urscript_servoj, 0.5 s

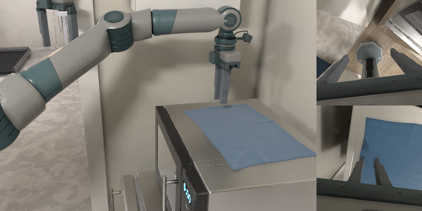R joints 113 2 102 54 64 93 165, 690 -543 46, -1 0 -100, -64 -77 0, 30. L joints 132 8 -86 90 -49 98 -93, 438 -67 208, 0 0 -100, 0 -100 0, 128. Torso joints 741. Camera -246 -932 442, 76 52 -39, 57 -82 0
servoj([1.9680, 0.0336, 1.7857, 0.9473, 1.1170, 1.6280, 2.8831]) # right
rq_move(196) # right
servoj([2.2961, 0.1318, -1.5066, 1.5759, -0.8475, 1.7029, -1.6218]) # left
rq_move(0) # left
set_torso([0.741])

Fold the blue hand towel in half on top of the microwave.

servoj([1.9442, 0.0313, 1.7929, 0.9458, 1.1389, 1.6010, 2.8976]) # right
servoj([2.2958, 0.1313, -1.5068, 1.5751, -0.8471, 1.7035, -1.6221]) # left
